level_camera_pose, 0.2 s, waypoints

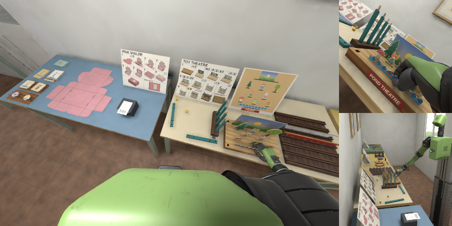R 551 749 155, 1 91 40, -2 -40 91, 13, tips 18 51 120, 21 81 125, 4 77 126, -9 33 67. Base. Camera 1594, 0 86 51, 100 0 0
R638687289501591540498460591013t500500500i500500500m500500500r500500500 B500500500

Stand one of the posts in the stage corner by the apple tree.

R638684289501591540498460591014t500499500m500499500
